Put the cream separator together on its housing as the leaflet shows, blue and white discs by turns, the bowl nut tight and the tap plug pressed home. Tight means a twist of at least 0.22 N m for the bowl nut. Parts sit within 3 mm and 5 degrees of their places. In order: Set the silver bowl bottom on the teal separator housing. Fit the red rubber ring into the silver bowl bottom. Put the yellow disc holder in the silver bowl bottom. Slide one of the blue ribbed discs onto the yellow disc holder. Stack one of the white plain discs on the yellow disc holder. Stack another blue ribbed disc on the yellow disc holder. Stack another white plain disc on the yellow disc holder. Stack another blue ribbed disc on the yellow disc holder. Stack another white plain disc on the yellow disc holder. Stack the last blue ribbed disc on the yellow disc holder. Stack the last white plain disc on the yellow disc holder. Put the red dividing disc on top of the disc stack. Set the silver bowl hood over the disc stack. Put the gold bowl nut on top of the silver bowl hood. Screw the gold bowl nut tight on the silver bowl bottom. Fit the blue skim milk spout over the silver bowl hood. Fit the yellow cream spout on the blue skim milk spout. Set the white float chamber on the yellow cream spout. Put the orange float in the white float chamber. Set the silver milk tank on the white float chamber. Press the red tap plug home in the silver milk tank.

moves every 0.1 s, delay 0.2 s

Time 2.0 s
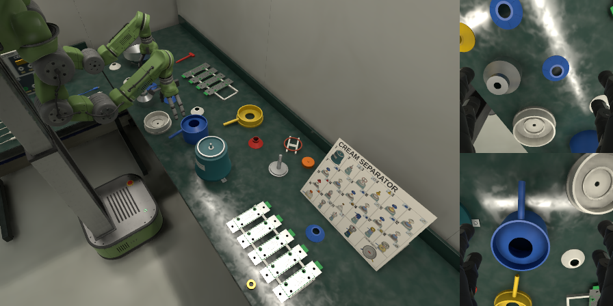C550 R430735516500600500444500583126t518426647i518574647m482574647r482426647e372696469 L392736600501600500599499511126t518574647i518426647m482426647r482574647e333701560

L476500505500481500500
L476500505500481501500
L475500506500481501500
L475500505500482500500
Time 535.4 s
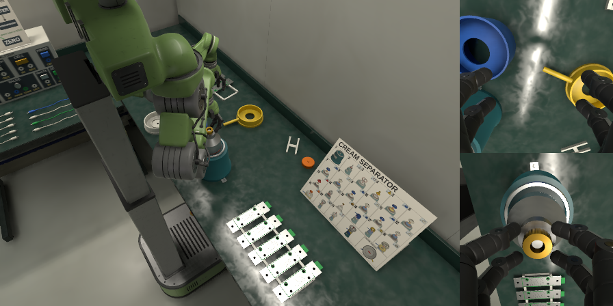C550 R476723465500600500585500553031t518477647i518524647m482524646r482476647e468688393 L476732537499600500572500570094t518555647i518445647m482445646r482555646e421685487

R500499499500442500500
R499500499500442500500
R499500499500441500500
R499499499500441500500
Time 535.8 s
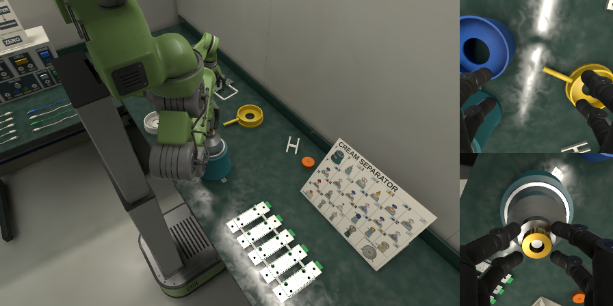C550 R477723465500600500527500596031t518477647i518524647m482524646r482476647e467684392 L476732537499600500572500570094t518555647i518445647m482445646r482555646e421685487

R500499499500442500500e500496499
R500500499500442500500e500502500
R500500500500442500500
R500500500500442500500e500499500
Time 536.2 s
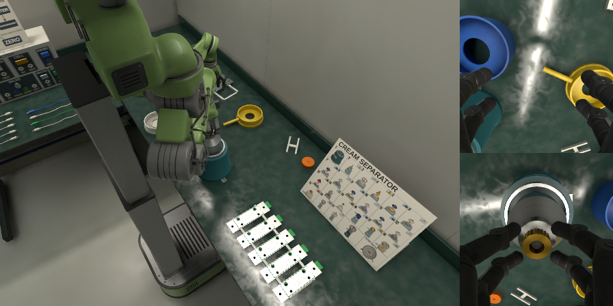C550 R476723464500600500446500584031t518477647i518524647m482524646r482476647e467680391 L476732537499600500572500570094t518555647i518445647m482445646r482555646e421685487

R500500499500442500500e500501500
R499500499500441500500e500502500
R499499500500441500500e500501501
R499500500500442500500
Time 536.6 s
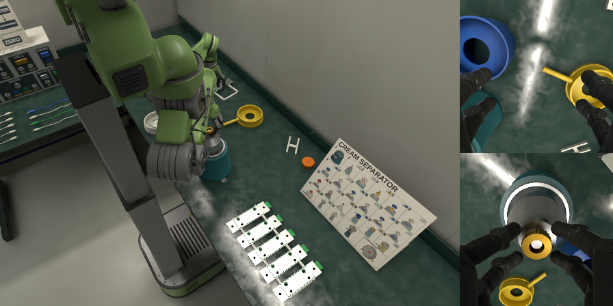C550 R477723465500600500401500517031t518477647i518524647m482524646r482476647e467680391 L476732537499600501572500570094t518555647i518445647m482445646r482555646e421686488

R500500500500442500500e500499500
R500499499500441500500e500501500
R499499499500442500500e500502500 Le499497499
R499499499500442500500e500501500
